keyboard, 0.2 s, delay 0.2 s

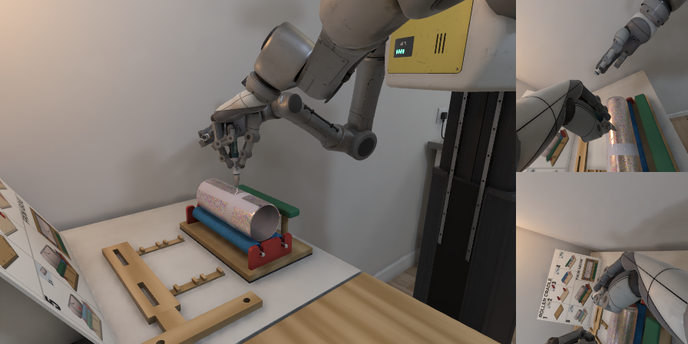R -114 141 776, -23 5 -97, -82 53 22, 3, tips 17 40 134, 26 59 135, 7 59 135, -11 46 60. L -42 169 655, -4 100 -3, 85 2 -53, 2, tips 17 -40 133, 26 -57 135, 6 -59 136, -11 -47 60. Base. Camera 351, 0 28 96, 100 -1 0

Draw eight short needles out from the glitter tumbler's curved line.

R> x3 L> a1 r1 w1 x2
